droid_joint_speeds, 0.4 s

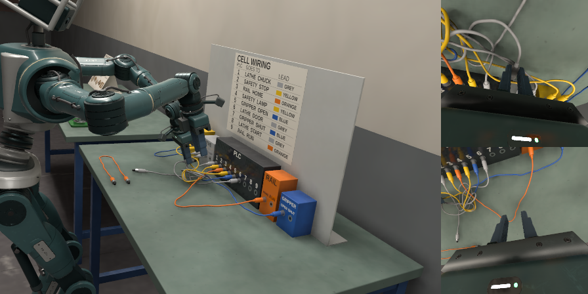R joints 104 81 -93 115 -94 84 35, 437 -381 200, 31 -1 -95, -1 -100 0, 28. L joints 96 -6 -117 67 88 -61 -103, 544 -74 51, 32 0 -95, 0 100 0, 14. Torso joints 412. Base. Camera -95 -1411 572, 48 83 -29, 88 -47 11

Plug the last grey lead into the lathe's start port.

[0.00, 0.00, 0.00, 0.00, 0.00, 0.00, 0.00, 0.74, -0.12, -0.10, 0.03, -0.32, 0.03, 0.00, -0.23, 1.00, 0.000, 0.000, 0.000, 0.000]
